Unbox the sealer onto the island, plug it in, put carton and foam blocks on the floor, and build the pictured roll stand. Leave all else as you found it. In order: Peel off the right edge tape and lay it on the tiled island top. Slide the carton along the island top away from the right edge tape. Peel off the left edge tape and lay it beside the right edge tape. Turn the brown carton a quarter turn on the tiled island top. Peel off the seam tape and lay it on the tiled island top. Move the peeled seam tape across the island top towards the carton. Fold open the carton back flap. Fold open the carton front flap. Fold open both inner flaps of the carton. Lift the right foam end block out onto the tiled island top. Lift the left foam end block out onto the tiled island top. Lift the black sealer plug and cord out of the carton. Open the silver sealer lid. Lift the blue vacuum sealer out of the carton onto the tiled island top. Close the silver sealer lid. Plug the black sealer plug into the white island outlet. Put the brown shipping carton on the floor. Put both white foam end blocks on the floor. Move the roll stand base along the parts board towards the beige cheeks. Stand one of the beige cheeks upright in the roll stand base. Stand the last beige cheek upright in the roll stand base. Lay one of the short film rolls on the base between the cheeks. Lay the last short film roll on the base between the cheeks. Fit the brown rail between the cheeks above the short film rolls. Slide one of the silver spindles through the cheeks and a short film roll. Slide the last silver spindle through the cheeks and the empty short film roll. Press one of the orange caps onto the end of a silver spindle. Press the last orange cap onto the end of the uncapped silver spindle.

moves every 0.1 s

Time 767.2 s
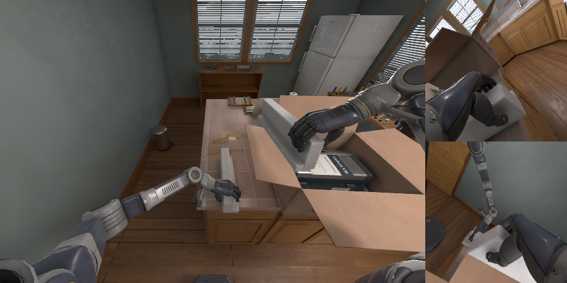C541 R569573327484599505401484500035t514513624i521562626m505564626r487567622l472583610e623566267 L519666335527596501404527507070t515496624i521411625m504411625r488410621l472409608e421613292 E500541

R498499498 L498469499e491487508
R498500499 L496463498e489483510
R495500500501500500500 L488460498e484483506
R492499501 L479459499e480484501
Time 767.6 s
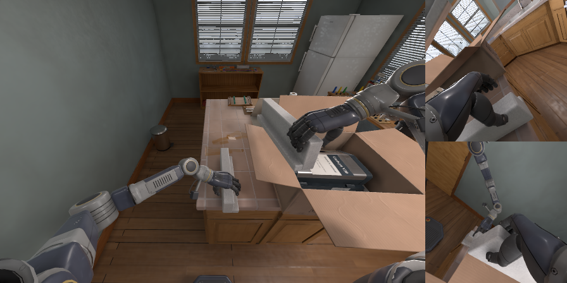C541 R568573328484599505401484499035t514513624i522562626m505564626r487567622l472583610e622566267 L516650335527596502404527507070t515496624i521411625m504411625r488410621l472409608e415606294 E500541

R488499502502500500500t500525495i499490497 L470460499e476484496
R485500503503501500500 L463461499e474485492
R485501503503501499500 L460461499e474485490
R486500503503500500500 L460461499e476485490
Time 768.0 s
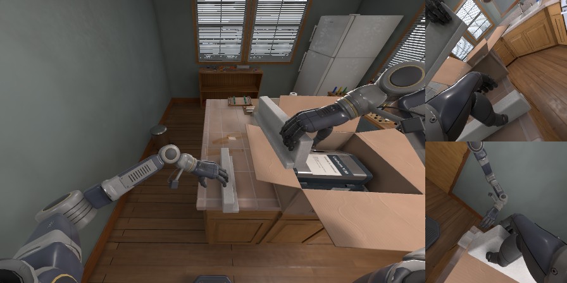C541 R563574330485598508401485500035t514513624i521562626m505564626r487566622l472583610e622567269 L502635335527596502404527507070t515496624i521411625m504411625r488410621l472409608e403599291 E500541

R486500503503500500500t500527495 L461462499e477484490
R486501503503501500500 L462462499e479483490
R487501503 L462461499e481482490
R486501503502500500500 L461461499e483483490
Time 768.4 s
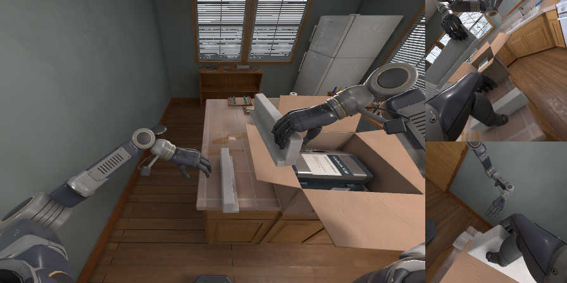C541 R557574332485598512401485500035t514513624i521562626m505564626r487566622l472583610e621567271 L483615335527596502404527507070t515496624i521411625m504411625r488410621l472409608e393592286 E500541

R481501503503500500500 L460463499e484483490
R475501502503501500500 L459465499e485483490
R464501501 L458468499e487484490
R454502501501500500500 L458472499e489486490
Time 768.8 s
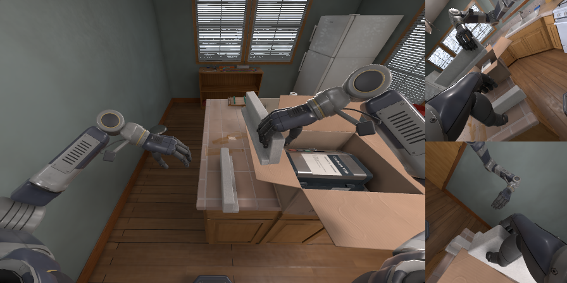C541 R543575334485598515401485500035t515513624i521562626m505564626r487566622l472583610e619566276 L465600335527596502404527507070t515496624i521411625m504411625r488410621l472409608e386585280 E500541

R448503500 L460478499e491488491
R446504499501500500500 L463482500e492490491
R446504499 L464484499e493490492
R447505499 L466484499e494489494
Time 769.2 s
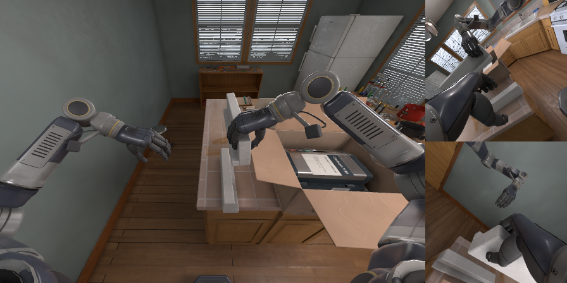C541 R519577334486598515401485500035t514513624i521562626m505564626r487566622l472583610e612562288 L448592335528596501404527507070t515496624i521411625m504411625r488410621l472409608e382580275 E500541

R449512499 L469485499e495490495
R453520499 L473487498e496491496
R461531499t501526495r501496499 L482491498
R471542499 L490494499
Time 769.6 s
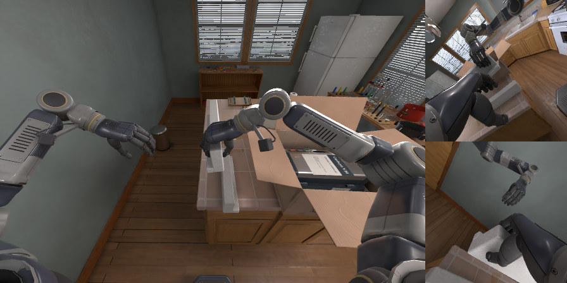C541 R502586335486598515401486500035t515513624i521562626m505564626r487566622l472583610e602562299 L438587335528596501404528507070t515496624i521411625m504411625r488410621l472409608e381576273 E500541

R479548499e489522508 L497497499
R484551499e491523505
R487552498e492524503
R488552498e491527502
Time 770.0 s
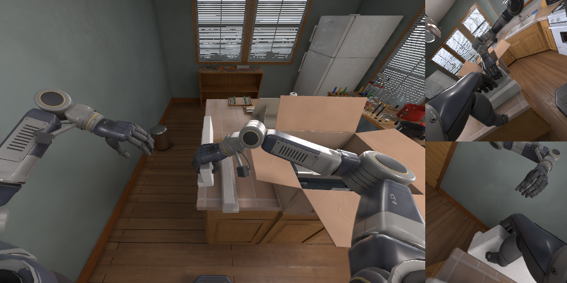C541 R492612334485598515401485500035t515513624i521562626m505563626r488566622l472583610e597572302 L437587335527596501404527507070t515496624i521411625m504411625r488410621l472409608e380576273 E500541

R490552499e492527500
R493552499e493527498
R498552499e494528495
R501553499t500527494i499489496e496529492
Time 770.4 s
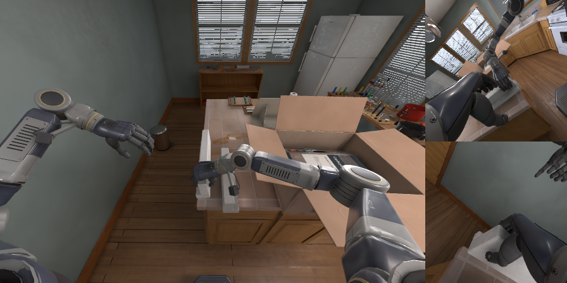C541 R489636335485598515401485500035t515513624i521562626m505563626r488566622l472583610e595584301 L437587335527596501404527507070t515496624i521411625m504411625r488410621l472409608e380576273 E500541

R503553499e495529491
R503553499e493529490
R503551499t500529493i500488496r500496499e492528489
R502547498t500530493m500490495e491526490
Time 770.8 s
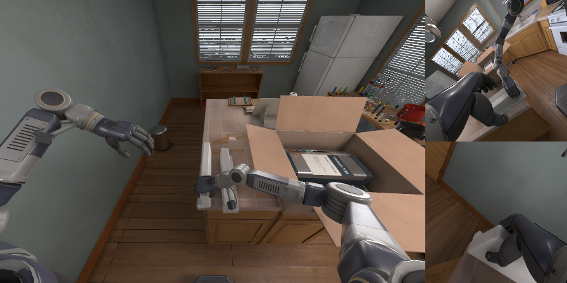C541 R490657335485598515401485500034t516514624i521563625m505564626r488566622l472583610e592597296 L437587335527596501404527507070t515496624i521411625m504411625r488410621l472409608e380576273 E500541

R502535498e492519493
R501522499r500495498
R501515500
R501512499t499522496i499491497m500492497r500497499
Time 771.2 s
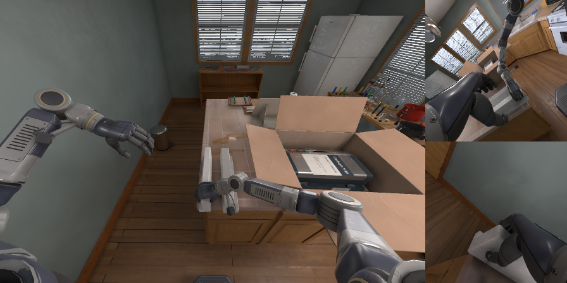C541 R490670335485598516401485500034t516514624i521562625m504563625r487565621l472583610e589604293 L437587335527596501404527507070t515496624i521411625m504411625r488410621l472409608e380576273 E500541

R501506498t500507499i500497499m500498499r500499500
Rt500499500i500501500m500501500r500501501l500501500
R501499499t500499500i500502500m500502500r500503500l500503500
Rt500498500i500503500m500503500r500504500l500504500
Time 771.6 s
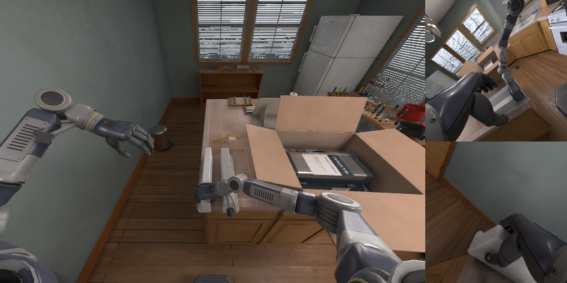C541 R490671335485598516401485500040t516510624i521565626m504566625r487567622l472586610e589605293 L437587335527596501404527507070t515496624i521411625m504411625r488410621l472409608e380576273 E500541

Rt500498500i500504500m500504500r500505500l501502500
Rt499492500i500519500m500517500r500514500l501507498
Rt499487500i500524500m500522500r500520500l500513495
Rt499491500i500517500
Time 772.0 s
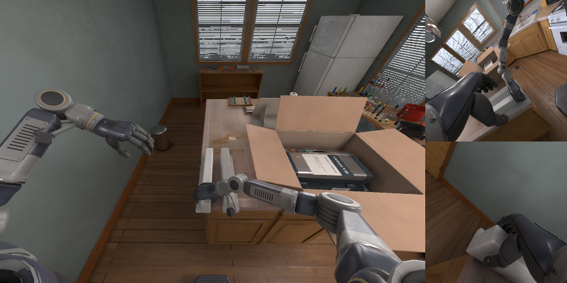C541 R490671335485598516401485500071t515500624i521587626m504585626r487585622l472597606e589605293 L437587335527596501404527507070t515496624i521411625m504411625r488410621l472409608e380576273 E500541

Rt500499500l499504498
Rt500505500l500499501
Rt500505500l500496502
Rl500495502
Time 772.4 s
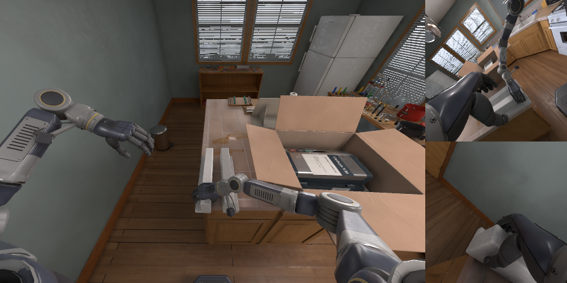C541 R490671335485598516401485500071t515503624i521589626m504589625r487589622l472596607e589605293 L437587335527596501404527507070t515496624i521411625m504411625r488410621l472409608e380576273 E500541

Rt500502500l500495502
hold
Rl500498501
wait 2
R501498499
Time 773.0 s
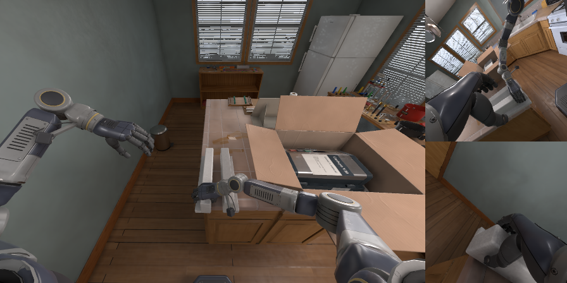C541 R490671335485598516401485500070t515504624i521589626m504589625r487589622l472592608e589605293 L437587335527596501404527507070t515496624i521411625m504411625r488410621l472409608e380576273 E500541

R501491499
R501482499
R501474499e505485508
R501467499e507481509
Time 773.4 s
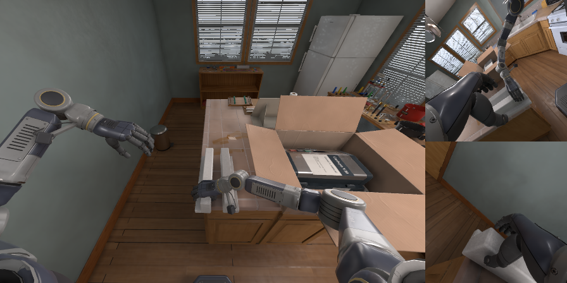C541 R490664335485598516401485500070t515504624i521589626m504589625r487589622l472592608e591601295 L437587335527596501404527507070t515496624i521411625m504411625r488410621l472409608e380576273 E500541

R502462498e507480508 L502499499
R503459498e508479507 L503499499
R506455499e509478506 L505499498
R507451499e510476505 L506499498
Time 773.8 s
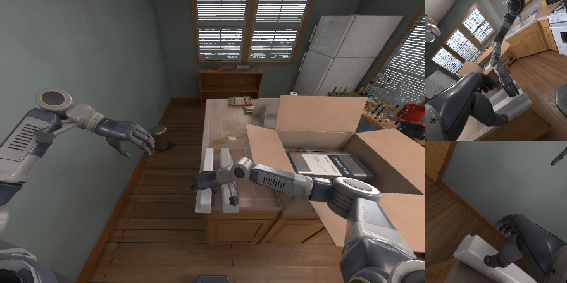C541 R491648335485598516401485500070t515504624i521589626m504589625r487589622l472592608e595591297 L438587335527596501404527507070t515496624i521411625m504411625r488410621l472409608e380576273 E500541

R508450498e509475504 L507499499
R509451498e508475503 L507500499
R508451499e507475503 L507500498
R508450499e505476503 L507499498
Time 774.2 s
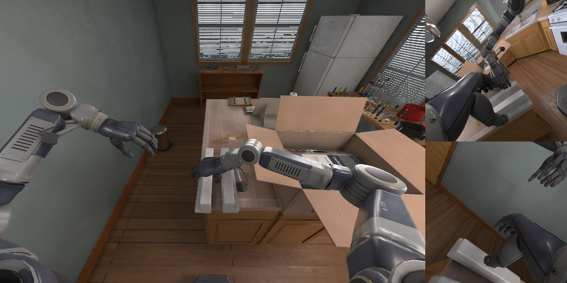C541 R495624335485598516401485500070t515504624i521589626m504589625r487589622l472592608e599579299 L440587335527596501404527507070t515496624i521411625m504411625r488410621l472409608e381576274 E500541

R508450499e505476502 L506499499
R508451499e503477502 L506499499
R508451498e502475502 L507499498
R507453498e502476501 L507500498
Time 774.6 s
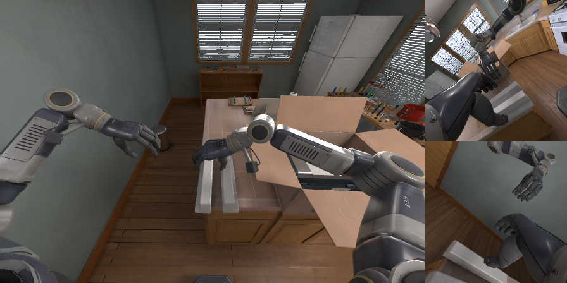C541 R497604335485598516401485500070t515504624i521589626m504589625r487589622l472592608e601568299 L442587335527596501404527507070t515496624i521411625m504411625r488410621l472409608e381576274 E500541

R506461499 L505499499
R505472499 L504499499
R503485499
hold
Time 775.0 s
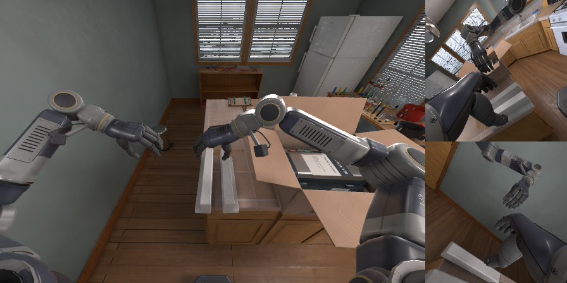C541 R500589335485598516401485500070t515504624i521589626m504589625r487589622l472592608e602563299 L444588335527596501404527507070t515496624i521411625m504411625r488410621l472409608e381577275 E500541

hold
hold
hold
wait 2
R502500499
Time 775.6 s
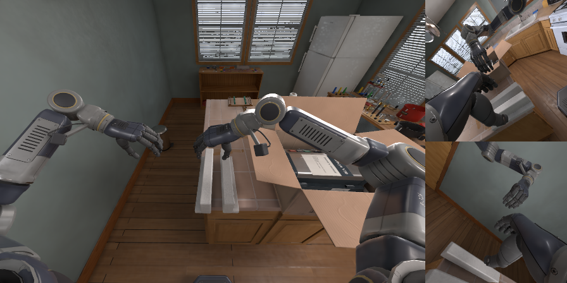C541 R500589335485598516401485500070t515504624i521589626m504589625r487589622l472592608e601563299 L444587335527596501404527507070t515496624i521411625m504411625r488410621l472409608e381577275 E500541

R503500499 L502500498
hold
hold
hold
B500499500
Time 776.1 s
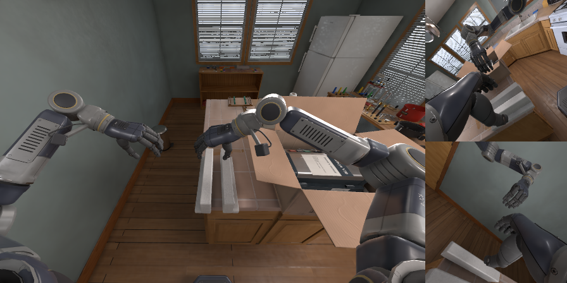C541 R500589335485598516401485500070t515504624i521589626m504589625r487589622l472592608e602563299 L445588335527596501404527507070t515496624i521411625m504411625r488410621l472409608e381577275 E500541

B500494500
B500486499
B499477498
B499470498
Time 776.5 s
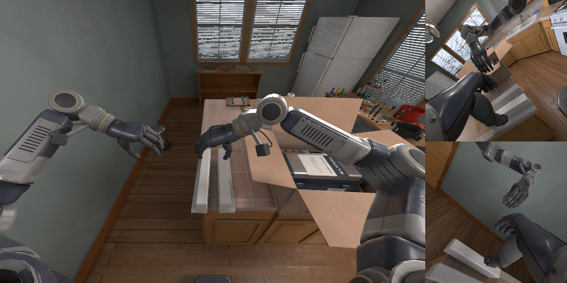C541 R501589335486598516401486500070t515504624i521589626m504589625r487589622l472592608e603563299 L446588335528596501404528507070t515496624i521411625m504411625r488410621l472409608e382577275 E500541

B499463498
B499456498
B499450497
B499446497
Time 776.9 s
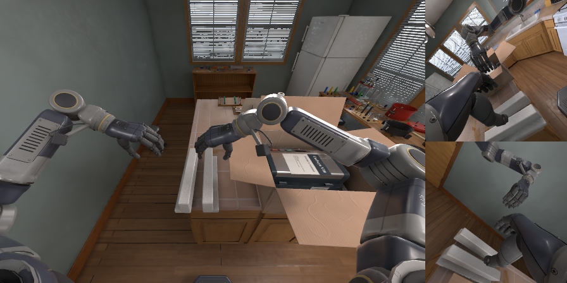C541 R501589335485598516401485500070t515504624i521589626m504589625r487589622l472592608e599563299 L445588335527596501404527507070t515496624i521411625m504411625r488410621l472409608e379577275 E500541

L501499499 B499442497
B499439496
B499436496
B498434496
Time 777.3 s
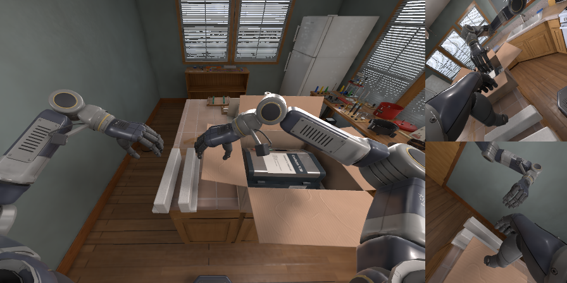C541 R500589335485598516401485500070t515504624i521589626m504589625r487589622l472592608e602563299 L445588335528596501404527507070t515496624i521411625m504411625r488410621l472409608e382577275 E500541

B498434496
B499435496
B499436496
B498439497
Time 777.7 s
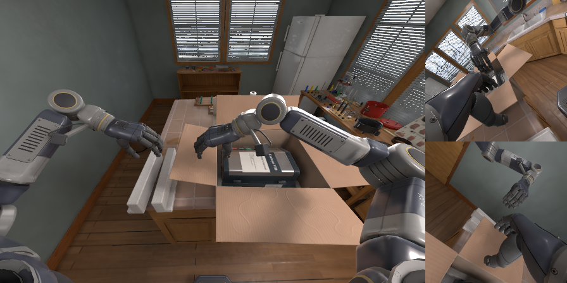C541 R500589335485598516401485500070t515504624i521589626m504589625r487589622l472592608e598563299 L445587335527596501404527507070t515496624i521411625m504411625r488410621l472409608e377577275 E500541

B498442497
B499447497
B499452497
B499458497
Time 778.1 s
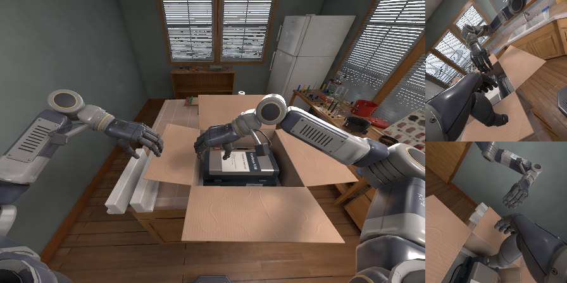C541 R500589335485598516401485500070t515504624i521589626m504589625r487589622l472592608e598563299 L444587335527596501404527507070t515496624i521411625m504411625r488410621l472409608e378577275 E500541

B500465498
B500472498
B500479499
B500487499
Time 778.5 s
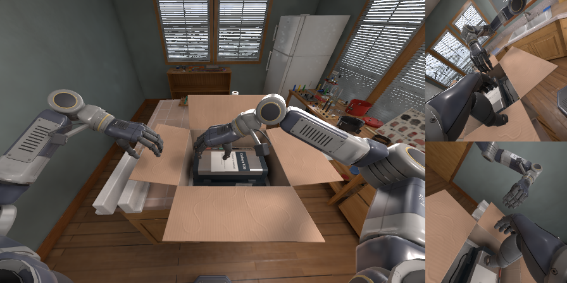C541 R500589335485598516401485500070t515504624i521589626m504589625r487589622l472592608e600563299 L444587335527596501404527507070t515496624i521411625m504411625r488410621l472409608e379577275 E500541

hold
hold
hold
hold
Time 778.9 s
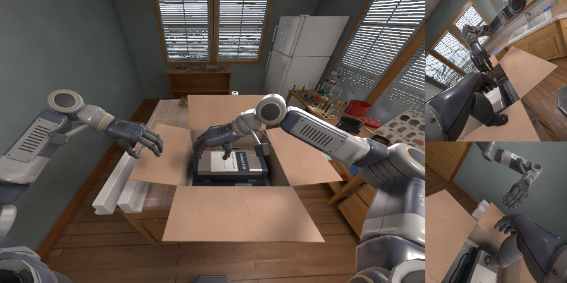C541 R500589335485598516401485500070t515504624i521589626m504589625r487589622l472592608e602563299 L445588335527596501404527507070t515496624i521411625m504411625r488410621l472409608e381577275 E500541

hold
hold
Ll501501501
Lt500502500i499497500m500506499r500501500
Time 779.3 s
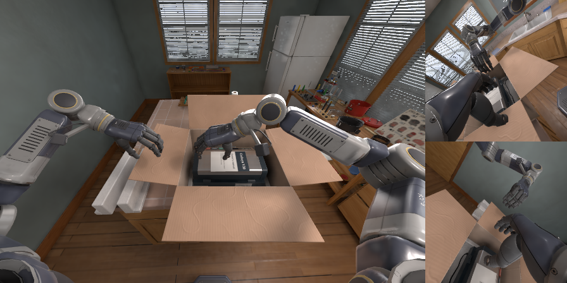C541 R500589335485598516401485500070t515504624i521589626m504589625r487589622l472592608e601563299 L445588335527596501404527507070t515496624i521411625m504411625r488410621l472408608e381577275 E500541

Lt500506500i497492500m500525490r500516497l501508502
Lt500512500i496487499m501539472r501542479l504532498
Lt500513499i495488498m502535459r502544459l506549476
Lt500509498i497493498m502519467r503528455l504538454
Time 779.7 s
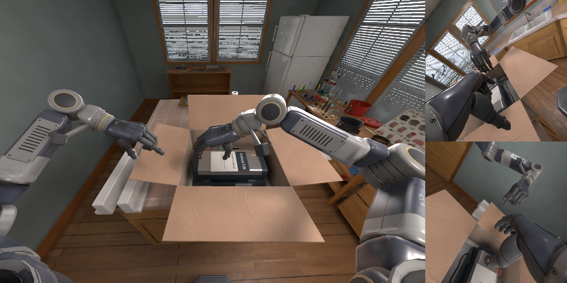C541 R500589335485598516401485500070t515504624i521589626m504589625r487589622l472592608e602563299 L445588335527596501404527507070t515510624i516396624m506454588r489457588l479457595e381577275 E500541

Lm501506483l501513458
Lm500502493l500500479
Lt500501500i500499500m500500495r500500494l501499492
Lm500499496
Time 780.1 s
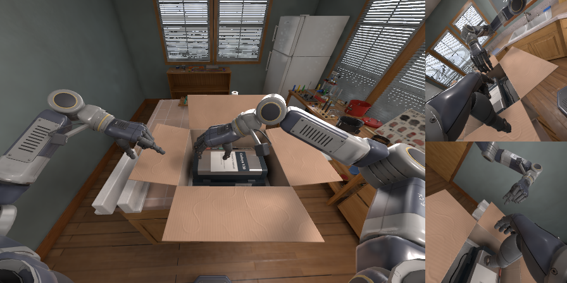C541 R500589335485598516401485500070t515504624i521589626m504589625r487589622l472592608e602563299 L445588335527596501404527507072t515513623i515394623m506457576r490460568l479461561e381577275 E500541

Lr500499497l500499497
Lm500500499
hold
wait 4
R512499503500504500500
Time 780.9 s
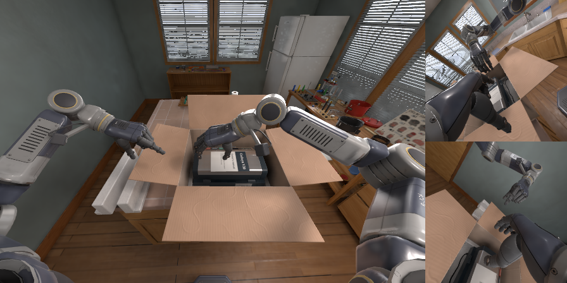C541 R501589335485598516401485501070t515504624i521589626m504589625r487589622l472592608e602563299 L445588335527596501404527507072t515512623i515394624m506456574r490460566l479461559e381577275 E500541

R525499507499508500500
R537500511498512501500e521502479
R546500515497515501500e523501475
R550499516497517501500e521502474
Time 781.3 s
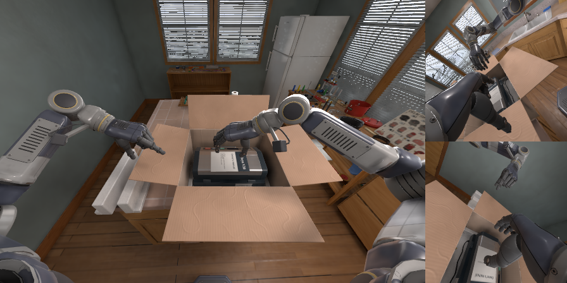C541 R515589340487598515403485518070t515504624i521589626m504589625r487589622l472592608e611564290 L445588335527596501404527507072t515512623i515394624m506456574r490460566l479461559e381577275 E500541

R549499516498517501500e519502474
R549500517498517500500e515500477
R549500517497517500500e514500477
R548499517497516500500e512499479
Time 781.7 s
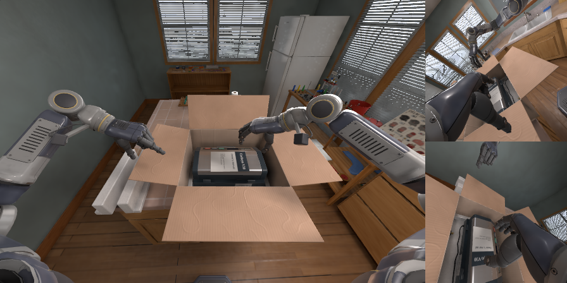C541 R540590349490599514413485546070t515504624i521589626m504589625r487589622l472592608e618565278 L445588335527596501404527507072t515512623i515394624m506456574r490460566l479461559e381577275 E500541

R548500517497516500500e509498483
R549500516498517500500e508497483
R549499516498517500500e506498486
R548499517497517500500e504496491
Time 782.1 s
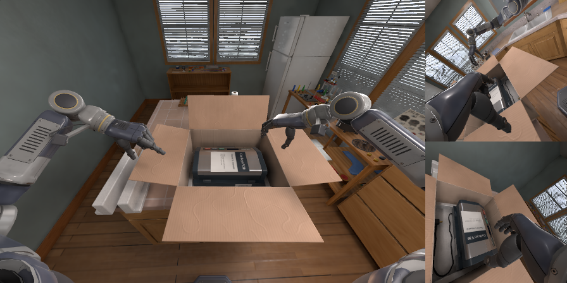C541 R559590356493599512426486565070t515504624i521589626m504589625r487589622l472592608e622565270 L445588335527596501404527507072t515512623i515394624m506456574r490460566l479461559e381577275 E500541

R548500517497517500500e503495493
R548499517498516500500e502495495
R546498516498516500500e501494497
R538499513498513500500e500495499
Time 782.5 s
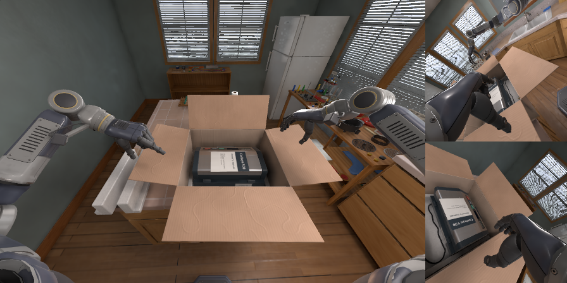C541 R583589365495599509447489584070t515504624i521589626m504589625r487589622l472592608e623562268 L445588335527596501404527507072t515512623i515394624m506456574r490460566l479460559e381577275 E500541

R528499509499510500500e500497500
R514499504
hold
hold
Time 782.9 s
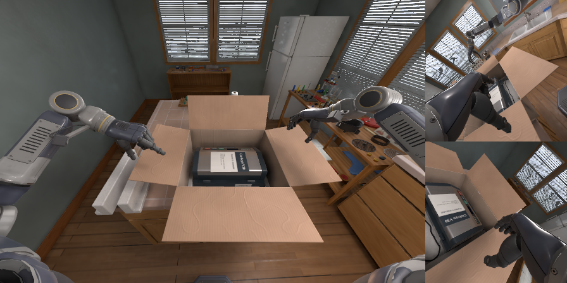C541 R589590367495599509452490587070t515504624i521589626m504589625r487589622l472592608e623562268 L445588335527596501404527507072t515512623i515394624m506456574r490460566l479460559e381577275 E500541

hold
hold
hold
hold
R498499499
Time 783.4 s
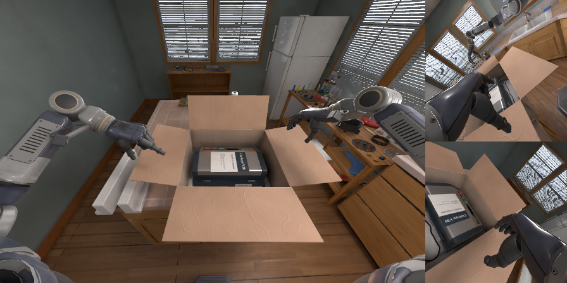C541 R588590367495599509452490587070t515504624i521589626m504589625r487589622l472592608e623562268 L445588335527596501404527507072t515512623i515394624m506456574r490460566l479461559e381577275 E500541

hold
hold
hold
hold
L501500499500499500500t500499500i500503501
